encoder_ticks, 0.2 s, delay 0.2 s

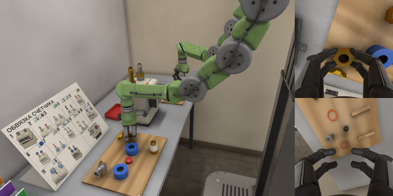R joints 37 21 3 67 144 111 127, 455 -481 745, 0 0 -100, 94 -34 0, 33, tips 18 -25 130, 18 24 131, -18 24 130, -18 -24 131. L joints -4 20 12 53 148 103 86, 559 162 729, 0 0 -100, -41 91 0, 27, tips 19 21 145, 18 -22 145, -18 -22 145, -18 21 145. Torso joints 737. Base. Camera 147 891 1370, 35 -81 -46, -93 -36 -7
2470,2288,2080,2815,3684,3311,3491,33,18,-25,130,18,24,131,-18,24,130,-18,-24,131,2001,2272,2190,2654,3731,3219,3027,27,19,21,145,18,-22,145,-18,-22,145,-18,21,145,737,0,0,2048

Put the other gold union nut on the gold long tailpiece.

2470,2287,2080,2816,3684,3312,3490,33,18,-25,130,18,24,130,-18,25,130,-18,-24,130,1999,2254,2218,2679,3709,3265,3009,12,19,-1,136,18,10,130,-18,9,130,-18,-10,130,737,0,0,2048
